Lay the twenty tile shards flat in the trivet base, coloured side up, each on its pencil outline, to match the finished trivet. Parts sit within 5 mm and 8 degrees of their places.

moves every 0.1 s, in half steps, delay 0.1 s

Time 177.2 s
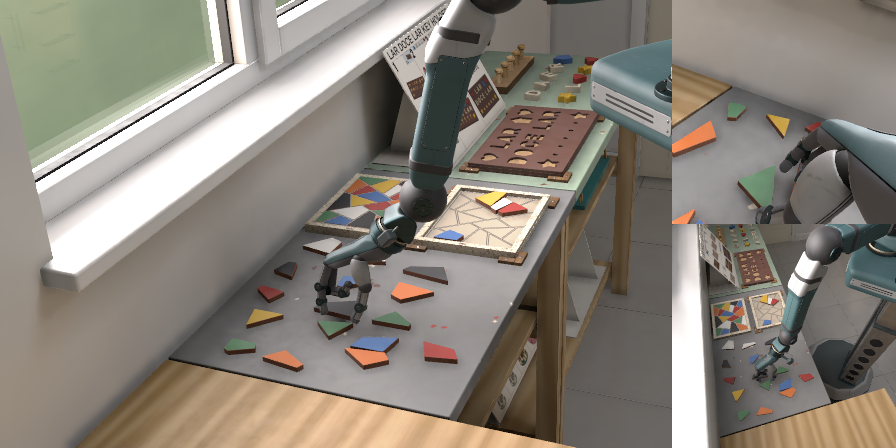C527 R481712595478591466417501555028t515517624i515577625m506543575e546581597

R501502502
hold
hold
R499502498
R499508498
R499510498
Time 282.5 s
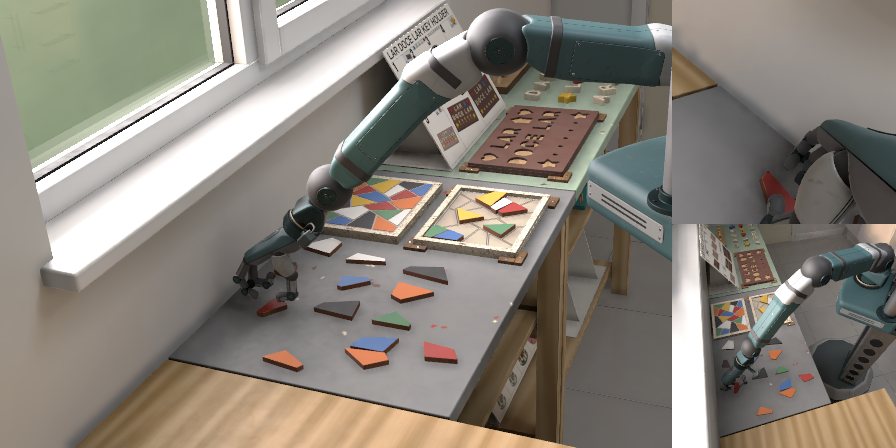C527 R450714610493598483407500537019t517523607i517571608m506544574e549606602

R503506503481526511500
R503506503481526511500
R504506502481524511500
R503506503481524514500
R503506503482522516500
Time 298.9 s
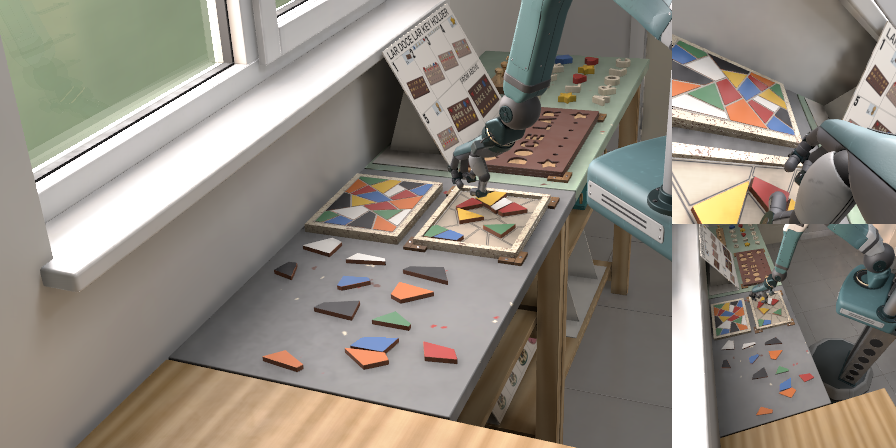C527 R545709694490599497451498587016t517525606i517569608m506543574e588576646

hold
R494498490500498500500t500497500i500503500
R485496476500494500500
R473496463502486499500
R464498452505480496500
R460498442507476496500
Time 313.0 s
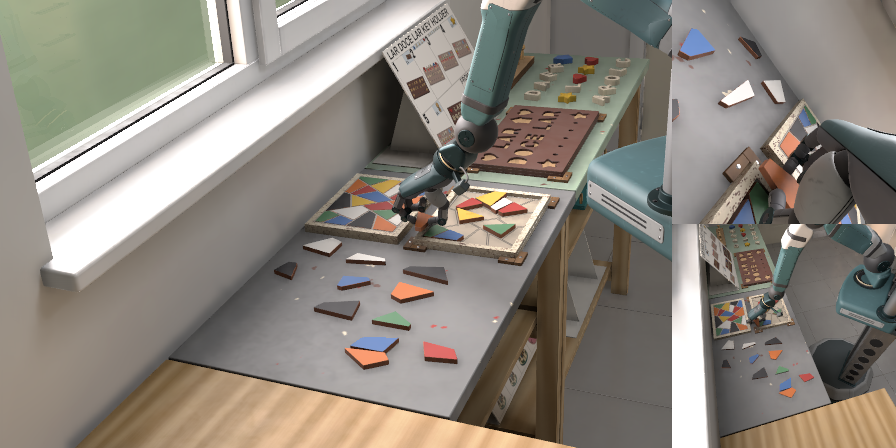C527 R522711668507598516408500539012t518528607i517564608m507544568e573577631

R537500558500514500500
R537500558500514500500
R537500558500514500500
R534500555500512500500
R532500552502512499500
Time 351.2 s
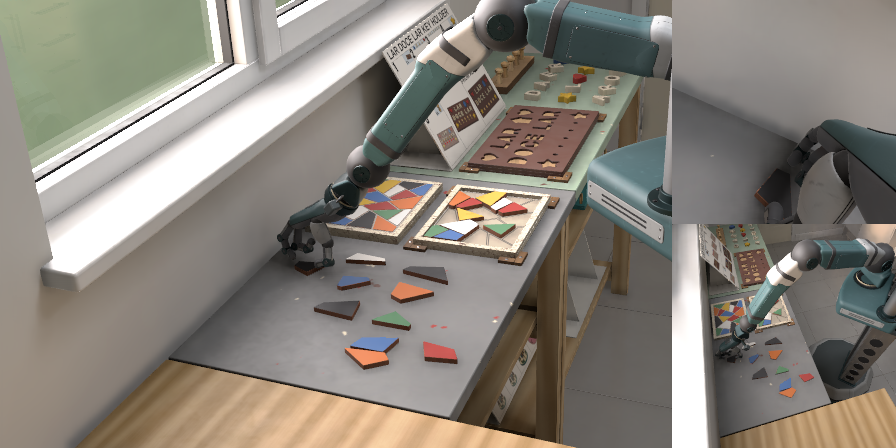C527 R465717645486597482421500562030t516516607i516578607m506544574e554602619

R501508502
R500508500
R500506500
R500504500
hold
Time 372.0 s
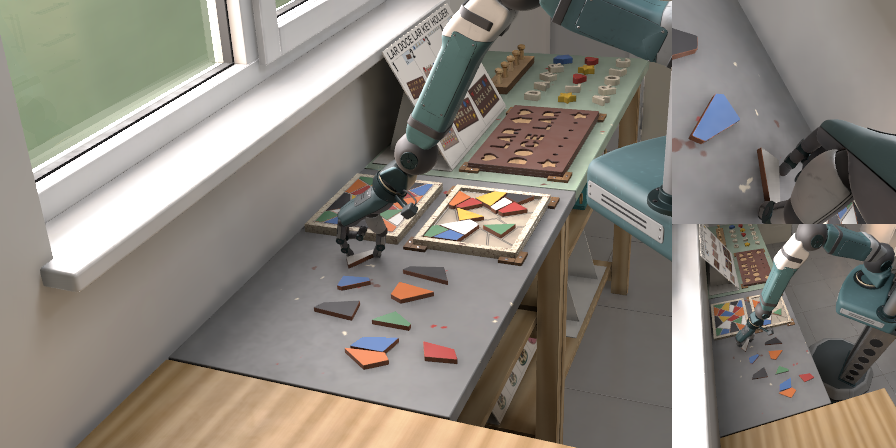C527 R492715652504598520401501516021t515522624i515572626m507544574e561587622

R496500495520476499500
R495500497520476499500
R496500495521476500500
R496500495521476500500
R498502494521478503500
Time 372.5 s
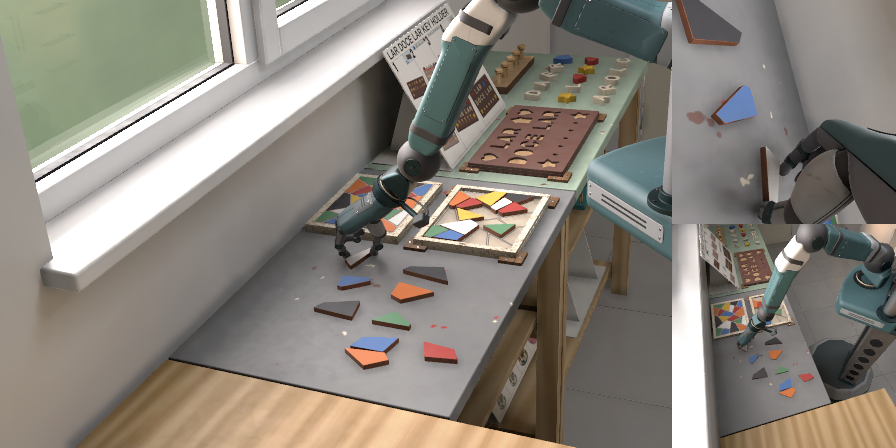C527 R490715652498592539400501492021t515522624i515572626m507544574e560588620

R498502494522478504500
R499502496524478503500
R499502496522480504500
R499502496522482504500
R499502496522482507500
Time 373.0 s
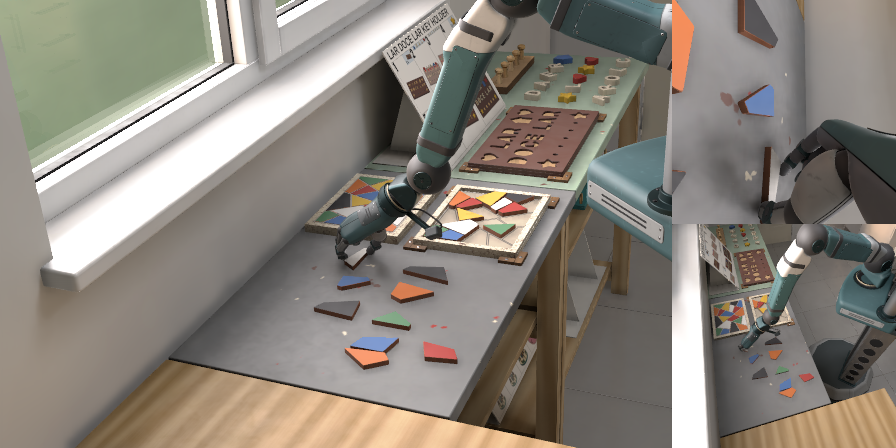C527 R489715651486582556404502473021t515522624i515572626m507544574e559589619

R500502497519486507500
R500502497514490504500
R499502498507494502500
hold
hold
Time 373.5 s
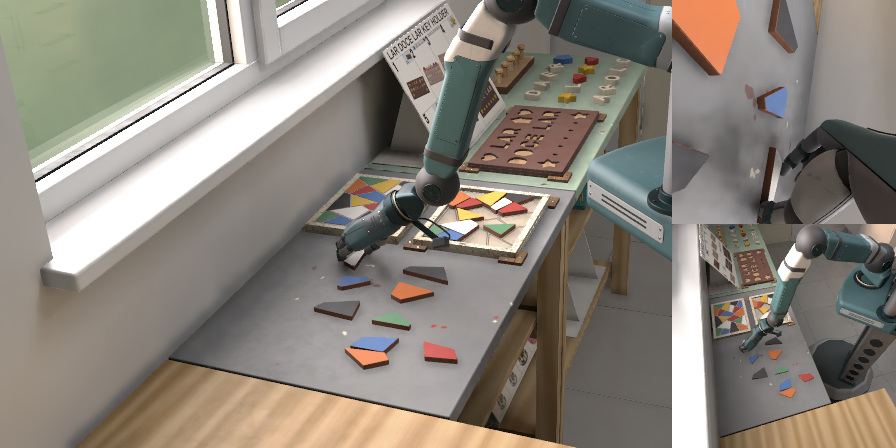C527 R489715651477573564407503464021t515522624i515572626m507544574e557591618

hold
R500494500
R500488500
R500484500
R501482502
hold
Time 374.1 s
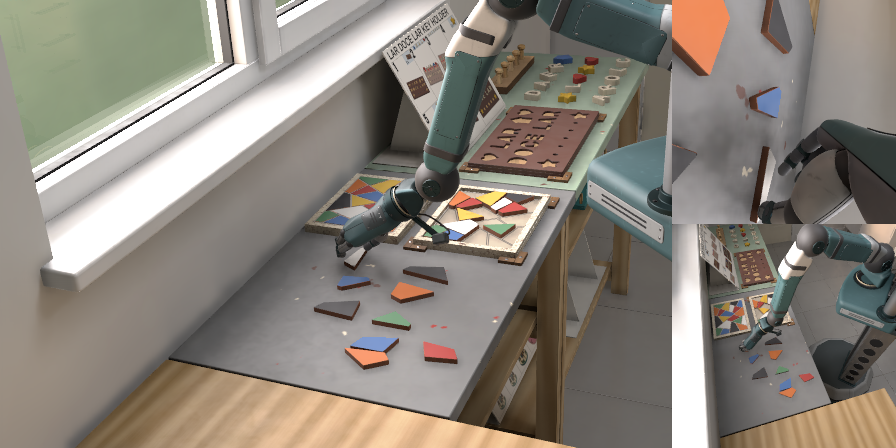C527 R489713651477573564407502464021t515522624i515572626m507544574e558590618

R503498500500500500500
R500500500
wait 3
Rt500499500i500502500
Rt500492502i499510502
Rt500480502i500521501
Rt500471500i500528499
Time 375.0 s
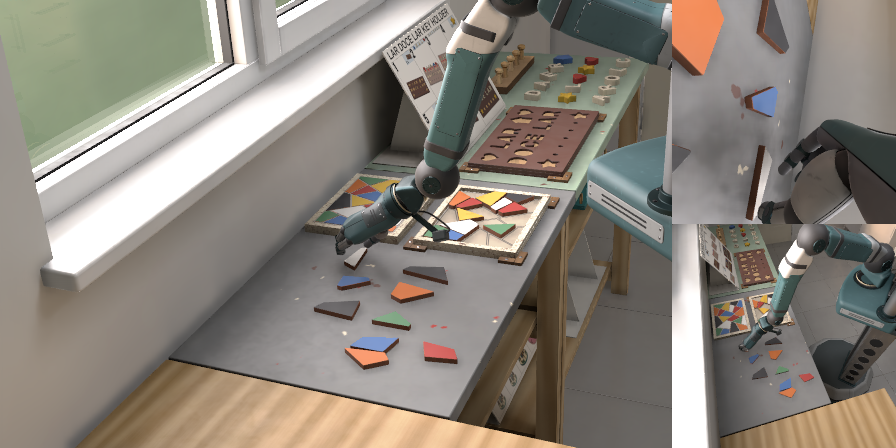C527 R489712651477573564407502464024t515520624i515575626m507544574e559589618

Rt501474497i501524496
hold
hold
Rt500497499
hold
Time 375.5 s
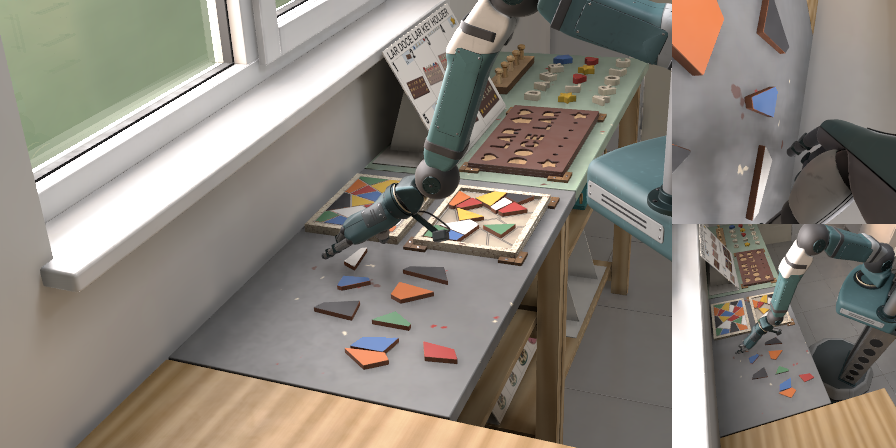C527 R489712651477573564407502464070t515489623i515606623m506544574e559589618

hold
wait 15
R500498500494504500500t500515501i500483500
R498498501486508496500t500517499i500481498
R498498501481514493500t500516497i500483495
R498500501476518494500t500512491i501486484
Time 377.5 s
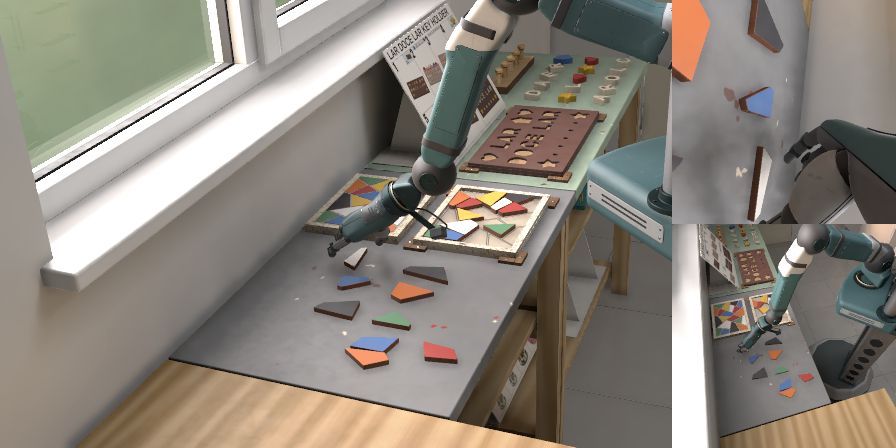C527 R489712651481578560405502468049t515502623i515589623m506544574e559588618

R497500503475520495500t501512485i501489486
R497502503474522494500t501511486i501490489
R497502503475524495500t501511491i501491497
R498502501476524497500t499503497i500499499
R500502503477526498500t500510497i501492497m500500498
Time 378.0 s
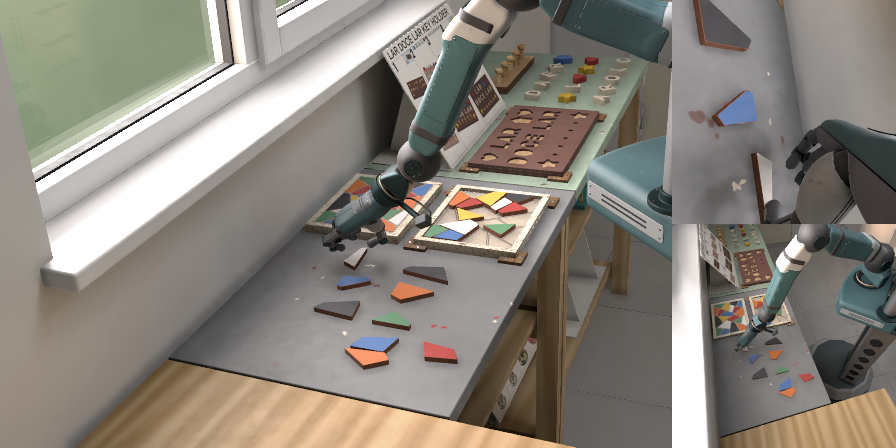C527 R489713651496590542401501488024t517519607i517572608m506544574e560587619

R500504503476526500500t500503499i500498500m500500501
R497504503477526501500m500500501
R498504501479526503500t501500501
R500504503479528503500t500502499i500496499m500500499
R500504503479528503500t501509497i502489496m500500497
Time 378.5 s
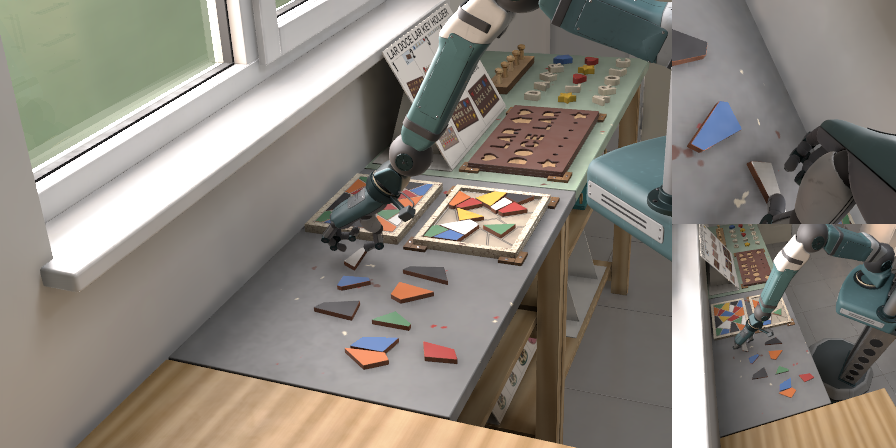C527 R489714650503598522401500513018t517523606i517569608m506544574e560588620

R500506503480528504500t500501500i500501500m499500500
R500506503481528506500m500500501
R500506503482526507500m500500502
R503506503484526509500
R503506503485522507500
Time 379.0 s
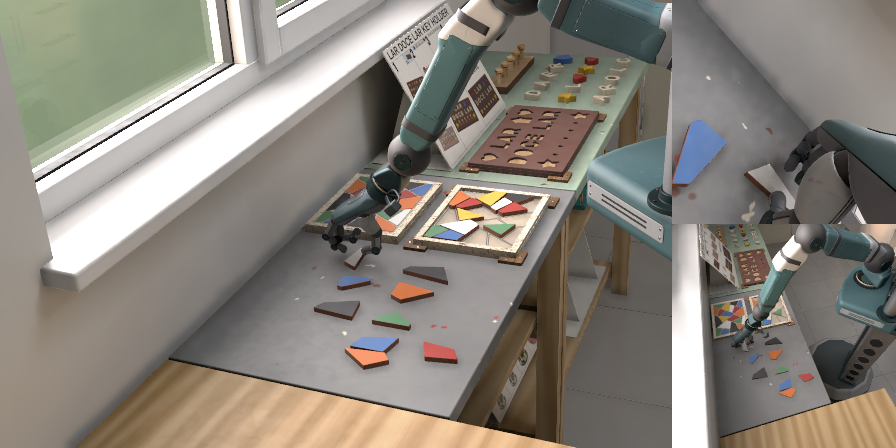C527 R488716650501600503407500538016t517526606i517569607m506544574e560589622

R501506502490516504500t500499500
R501502502494508502500
hold
hold
R500500500
hold
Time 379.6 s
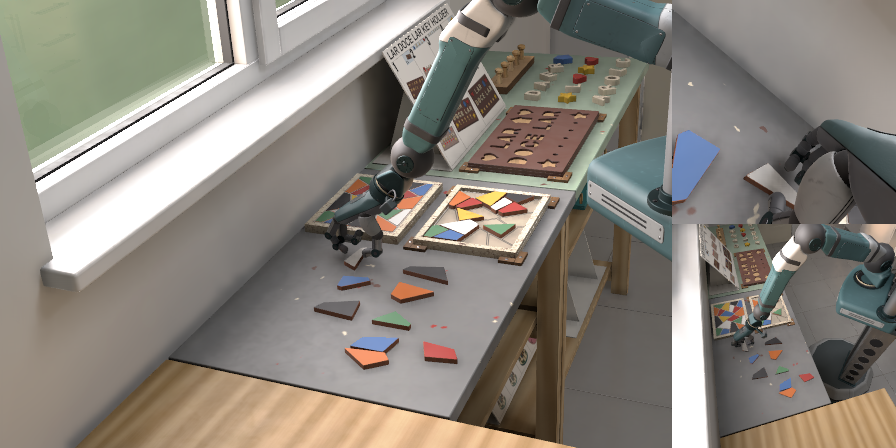C527 R489717650498600496412500547017t517525606i517570607m506544574e560590623

R498504501
R498508501502498499500
R498510501
R500510500
R500508500
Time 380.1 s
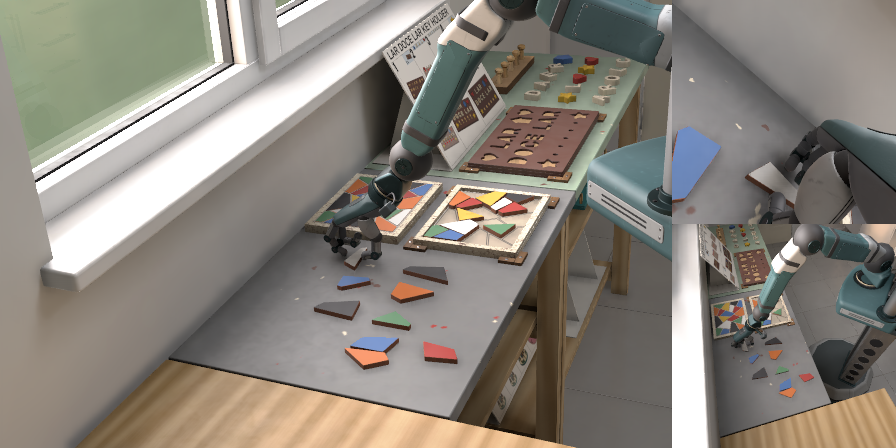C527 R488718651499600497411500546017t517525606i517570607m506544574e559591623

R500506500
R500504500
R500502500
R500502500
hold
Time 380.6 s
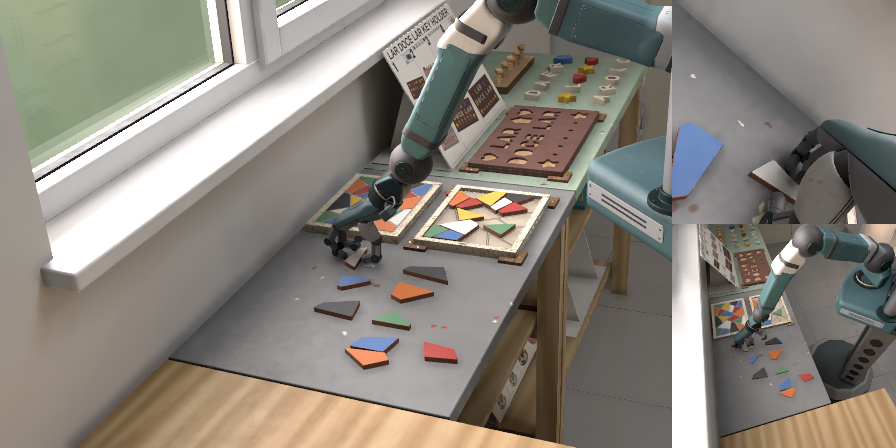C527 R488720651499600497411500546017t517525606i517570607m506544574e559593623

R500502500
Rt500505500i500495500
R500500500
hold
Ri500496500
Ri500496500
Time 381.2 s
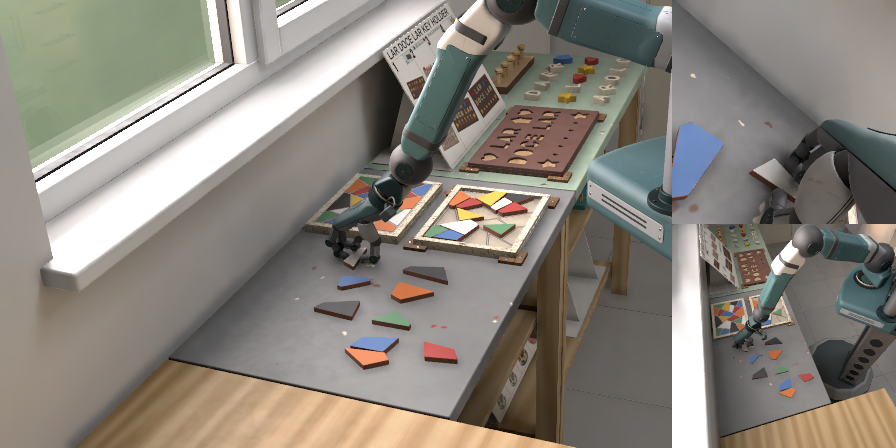C527 R488720651499600497411500546011t517529606i517565607m506544574e559593623

Rt500501500i500496500
Rt500499500i500499500
Rt500500499i500499499m500500497
hold
Rt501503499i501497499m500500497
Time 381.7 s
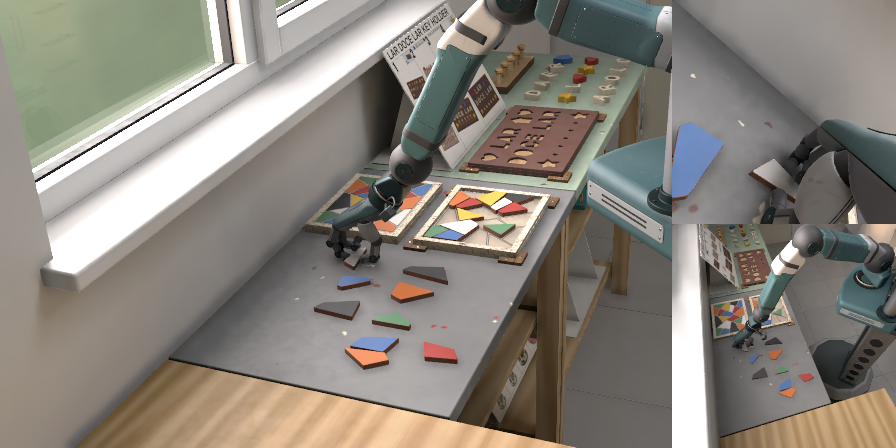C527 R488720651499600497411500546009t517529606i518563607m506544573e559593623

Rm500500497
Rm500500497
Rm500500497
Rm500500497
hold
Ri500497499
hold
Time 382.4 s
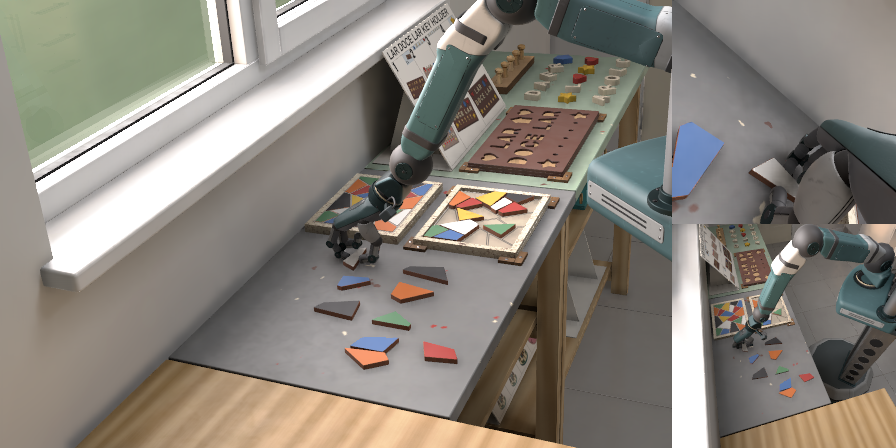C527 R488720651498600497411500546008t518530606i518563607m506544567e559593623

hold
R500500500502496499500
R500500500506490498500
R500500500510486496500
R500498500512482495500
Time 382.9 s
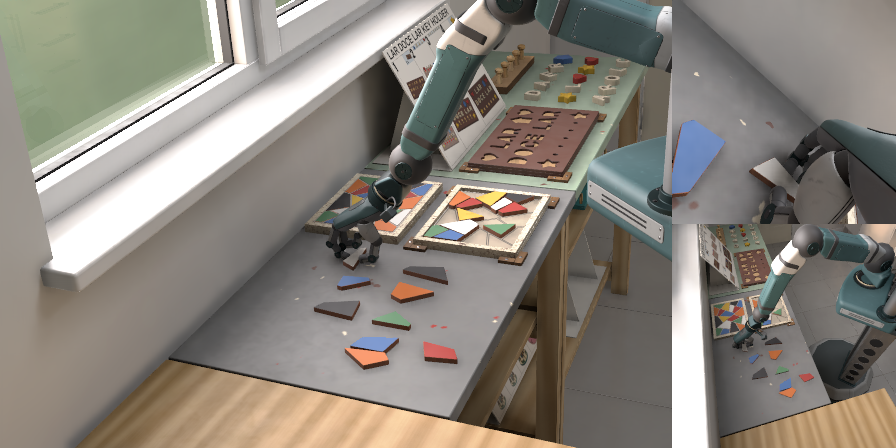C527 R488720651500600499410500543008t518530606i518563607m506544567e559593623

R500498500515478495500
R499500498516476494500
R499500498516478494500
R500500500515480495500
R502500499511484498500
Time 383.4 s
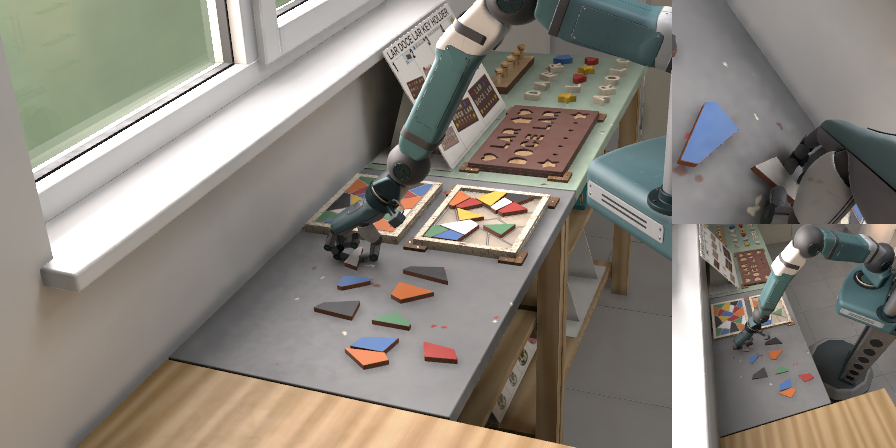C527 R488720651503599513403500525008t518530606i518563607m506544567e558593622

R502500499507490499500
R500500500504494499500
hold
hold
R500500500503498500500
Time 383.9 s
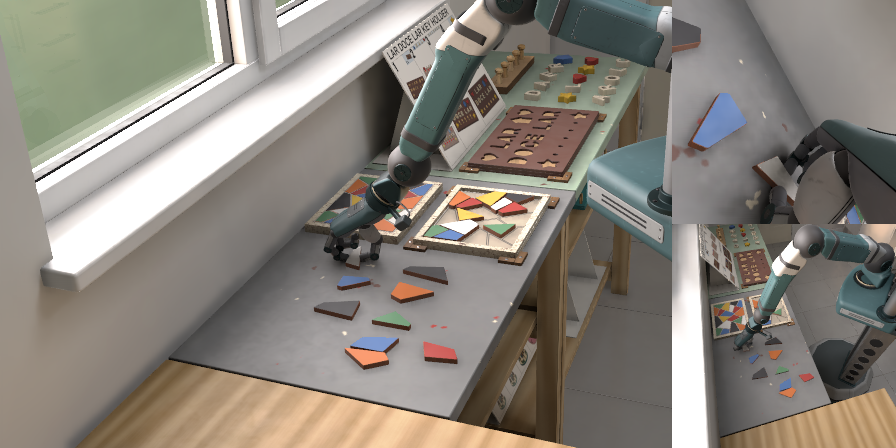C527 R488720651503598520401500516008t518530606i518563607m506544567e558593622

R500500500506494500500
R500498500
R500496500
R500494500
R501494502
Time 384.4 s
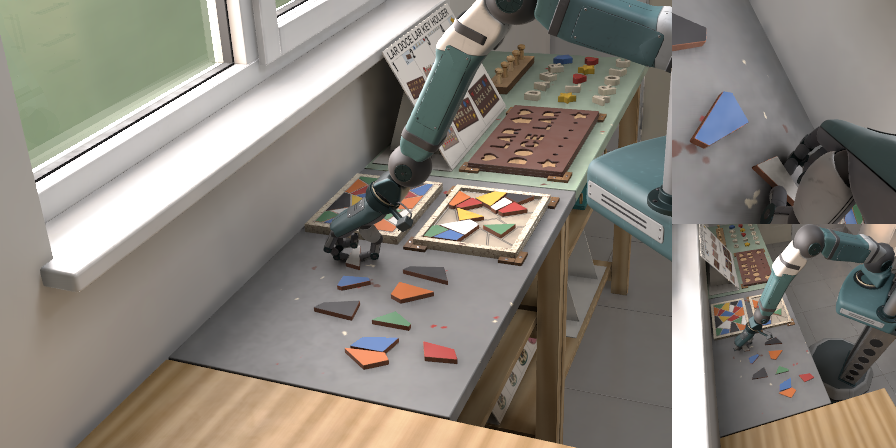C527 R488719651503598522401500513008t518530606i518563608m506544567e558592621

R501490502
R503486500
R506482500
R510478502
R520478501500502500500
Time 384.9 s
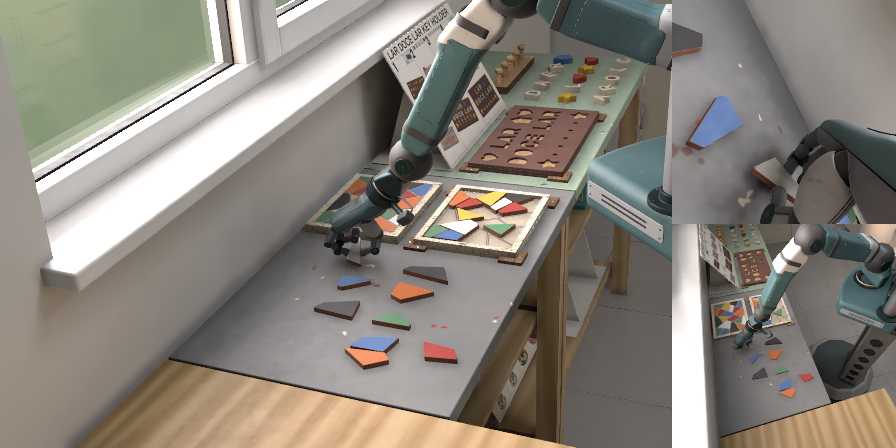C527 R488716651503597522401500513008t518530606i518563608m506544567e559590621

R530484504t499501500
R536488505499504498500
R545492506499506498500
R551494506500506500500
R553494507500506500500
